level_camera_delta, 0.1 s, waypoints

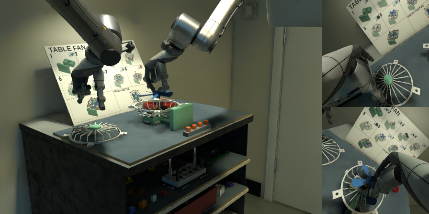R -17 230 1120, 0 100 1, -73 0 68, 7, tips 17 34 122, 18 68 124, 7 48 68, -11 46 61. L -211 233 980, 0 100 1, 74 0 -68, 73, tips 9 10 133, 16 -112 134, 7 -47 80, -11 -44 71. Camera 346, 0 25 97, 100 2 0

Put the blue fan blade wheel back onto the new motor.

R501507500502500503493t501510497i502490495m500500500r500500500 L500499500500501501499t500500500i500501499m500500500r500500500
